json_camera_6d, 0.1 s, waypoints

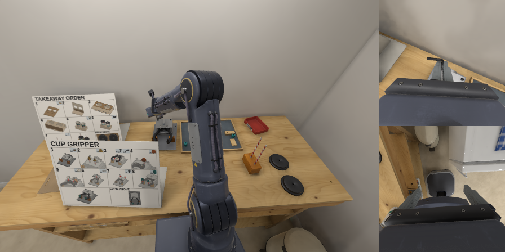R 406 368 241, 0 71 71, 11 70 -70, 110. L -195 -79 853, -28 3 96, 92 -29 27, 5. Base. Head 84 45. Camera 685, 0 -71 -71
{"right": {"position": [0.406, 0.368, 0.241], "rotation": [0.994, -0.074, 0.076, 0.106, 0.702, -0.705], "gripper": 0.110}, "left": {"position": [-0.195, -0.079, 0.853], "rotation": [-0.291, -0.955, -0.052, 0.916, -0.294, 0.272], "gripper": 0.005}, "base": [0.000, 0.000, 0.000], "head": [1.464, 0.784]}

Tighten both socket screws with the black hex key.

{"right": {"position": [0.406, 0.368, 0.241], "rotation": [0.994, -0.075, 0.076, 0.107, 0.702, -0.704], "gripper": 0.110}, "left": {"position": [-0.195, -0.076, 0.855], "rotation": [-0.286, -0.957, -0.045, 0.919, -0.288, 0.268], "gripper": 0.000}, "base": [0.000, 0.000, 0.001], "head": [1.459, 0.785]}
